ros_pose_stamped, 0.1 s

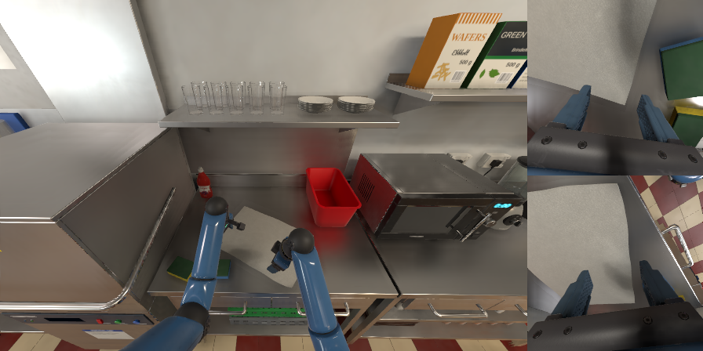R 486 -44 115, 26 28 -93, -87 48 -10, 69. L 606 178 115, 23 5 -97, -86 48 -18, 68. Camera 118 1 773, 82 1 -58, 1 -100 0
right_pose: {position: {x: 0.4855, y: -0.0437, z: 0.1145}, orientation: {x: -0.505, y: 0.842, z: 0.053, w: 0.184}}
right_gripper: {position: 0.0695}
left_pose: {position: {x: 0.6059, y: 0.1781, z: 0.1149}, orientation: {x: -0.509, y: 0.853, z: -0.041, w: 0.113}}
left_gripper: {position: 0.0685}

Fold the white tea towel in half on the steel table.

right_pose: {position: {x: 0.4858, y: -0.0437, z: 0.1132}, orientation: {x: -0.506, y: 0.841, z: 0.053, w: 0.184}}
left_pose: {position: {x: 0.6062, y: 0.1781, z: 0.1135}, orientation: {x: -0.509, y: 0.853, z: -0.040, w: 0.113}}
